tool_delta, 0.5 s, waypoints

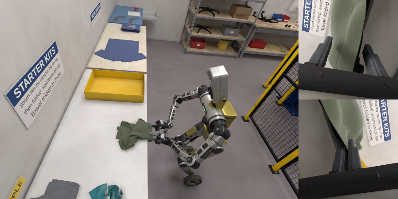R 132 1214 939, -95 -21 -25, 21 -98 5, 3. L 130 1219 834, -97 -17 19, -17 99 4, 58. Base. Camera 2010, 7 68 73, 99 -11 0

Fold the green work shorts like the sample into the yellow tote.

R500499500500500500497 L499488498500500500469 B500500500
